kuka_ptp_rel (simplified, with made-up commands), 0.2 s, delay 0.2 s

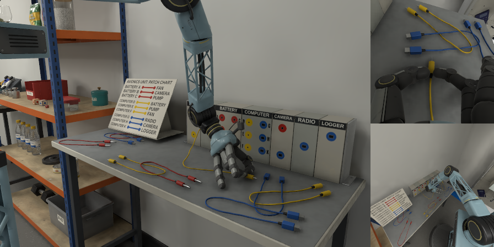R joints 61 86 27 85 70 -72 54, 448 -620 14, -39 -67 -63, -91 37 17, 6, tips 0 -17 159, 30 112 167, 0 12 161, -30 114 165. Torso joints 794. Base. Camera -469 -713 412, 92 31 -24, 32 -95 -1

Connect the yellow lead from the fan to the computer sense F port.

PTP_REL {A1 -0.07, A2 -1.55, A3 0.43, A4 1.68, A5 0.71, A6 -0.56, A7 0.17}
GRIP(0.0)
SET_thumb({thumb_x 0.0, thumb_y -5.0, thumb_z 4.0})
SET_index({index_x 0.0, index_y -5.5, index_z 2.5})
SET_middle({middle_x 0.0, middle_y 8.0, middle_z 6.1})
SET_ring({ring_x 0.0, ring_y -5.4, ring_z 3.3})
